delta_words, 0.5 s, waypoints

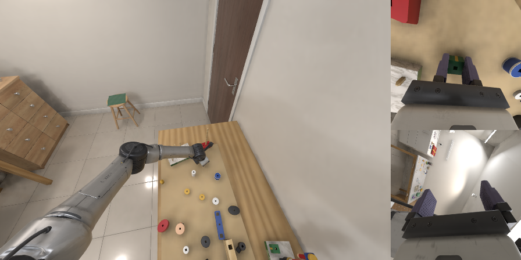R 83 -155 -465, -81 20 -56, 15 -84 -52, 94. L 52 797 383, 22 96 16, 58 0 -81, 30. Base. Head 25 51. Camera 833, 0 78 63, 100 0 0

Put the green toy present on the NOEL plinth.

R right 0 L left 17 up 24 near 4 ccw 6 close 5 B500500500
